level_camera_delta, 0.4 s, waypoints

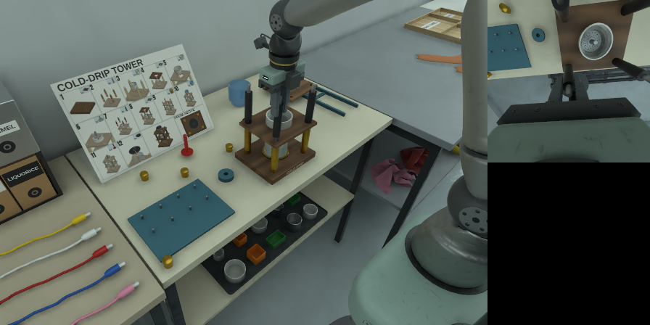R 93 453 718, 0 100 0, 75 0 66, 21. Base. Camera 690, 0 66 75, 100 -1 0

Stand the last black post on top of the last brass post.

R499509500500500500489 B500499500
